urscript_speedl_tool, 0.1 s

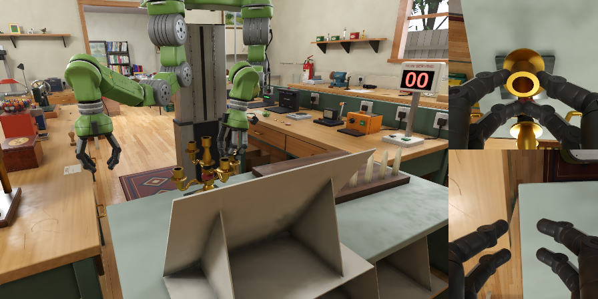R -357 291 722, 0 100 0, 89 0 45, 29, tips 18 -23 147, 18 22 147, -18 22 147, -18 -22 147. L 9 315 843, -20 97 -14, 52 -1 -85, 23, tips 18 19 146, 18 -20 147, -18 -6 142, -18 6 142. Base. Camera 1321, -1 33 94, 100 2 0

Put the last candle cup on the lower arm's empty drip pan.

speedl(in_tool([0.000, 0.000, 0.000, 0.00, 0.00, 0.00]), a=5) # right
rq_move(195) # right
set_thumb([0.000, 0.000, 0.000]) # right
set_index([0.000, 0.000, 0.000]) # right
set_middle([0.000, 0.000, 0.000]) # right
set_ring([0.000, 0.000, 0.000]) # right
speedl(in_tool([0.000, -0.002, 0.007, 0.00, 0.00, 0.00]), a=5) # left
rq_move(239) # left
set_thumb([0.000, 0.000, 0.000]) # left
set_index([0.000, 0.000, 0.000]) # left
set_middle([0.000, 0.000, 0.000]) # left
set_ring([0.000, 0.000, 0.000]) # left
set_base([0.000, 0.000, 0.00])
